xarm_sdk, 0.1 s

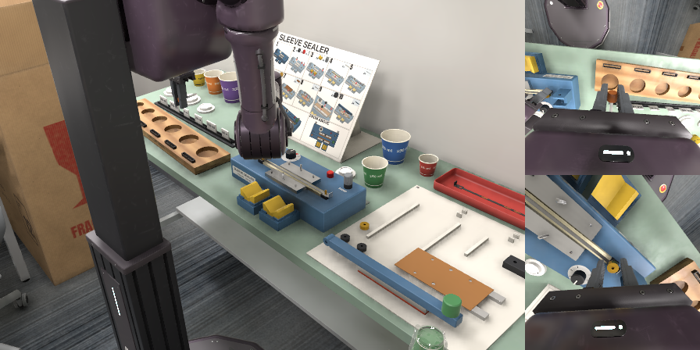R 335 71 84, 0 0 -100, -68 73 0, 29. L 248 295 198, 0 0 -100, 5 100 0, 17. Base. Camera -479 -870 779, 56 65 -52, 73 -68 -6
right.set_servo_cartesian([334.9, 70.6, 83.9, -179.8, -0.2, -136.8])
right.set_gripper_position(222)
left.set_servo_cartesian([248.4, 295.1, 198.0, -179.7, -0.2, 176.9])
left.set_gripper_position(129)
base.move(0.0, 0.0, 0.0)

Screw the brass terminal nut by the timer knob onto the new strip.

right.set_servo_cartesian([334.2, 70.5, 87.7, -179.9, -0.3, -136.3])
left.set_servo_cartesian([248.5, 295.0, 198.0, -179.7, -0.2, 176.9])
left.set_gripper_position(0)
